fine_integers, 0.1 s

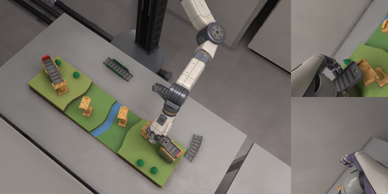R 482 -15 1172, 37 93 -3, 91 -37 -21, 96, tips 15 -12 123, 21 106 124, 4 106 125, -13 107 122, -28 104 102. L 558 658 930, 3 26 -97, -100 -1 -3, 39, tips 15 -20 124, 24 -75 125, 6 -74 125, -10 -43 56, -22 -41 51. Base. Camera 889 782 2033, -34 -24 -91, -70 71 8
48241,-1485,117250,-15707,-8344,-13080,9600,1494,-1202,12307,2111,10564,12424,395,10632,12533,-1255,10667,12163,-2813,10436,10223,55814,65804,92955,-20824,20598,2395,3945,1500,-1999,12416,2393,-7455,12518,595,-7434,12505,-986,-4313,5570,-2172,-4138,5073,0,0,0

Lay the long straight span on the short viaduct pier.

48256,-1479,117236,-15711,-8344,-13078,9600,1492,-1200,12307,2112,10562,12425,393,10631,12533,-1256,10666,12164,-2814,10435,10224,55675,65818,92550,-20807,20766,2296,2436,1578,-3127,12214,2368,-6949,12428,578,-6822,12319,-999,-4340,5554,-2133,-4139,5070,-1,-6,0
